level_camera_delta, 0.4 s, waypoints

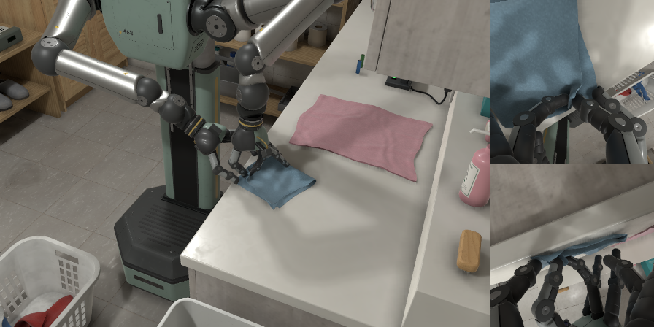R 21 831 1050, 79 53 -29, 48 -26 84, 81, tips 0 -50 145, 23 103 129, 0 49 146, -23 103 129. L 31 836 1028, -2 100 -1, -91 -2 -41, 1, tips 0 8 143, 23 -103 128, 0 -11 146, -23 -103 128. Camera 1759, 2 62 79, 100 -3 0

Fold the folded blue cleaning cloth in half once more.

R499500500501500500502t500498501i500500500m500500500r500499501 L501500497500500500499t500490495i500500500m500511495r500500500
